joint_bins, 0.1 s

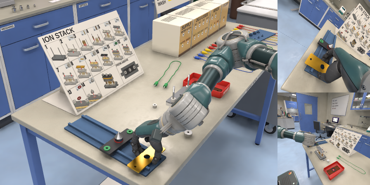R joints 78 48 -100 132 -148 88 -78, 451 -104 25, 3 0 -100, 97 -22 3, 39, tips 15 19 124, 23 73 126, 6 73 125, -10 40 59, -21 40 53. Torso joints 676. Base. Camera 167 528 636, 38 -78 -50, -90 -44 0

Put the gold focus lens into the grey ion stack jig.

129 128 129 129 130 129 128 64 128 128 128 128 128 128 128 128 128 128 128 128 128 128 128 128 128 128 128
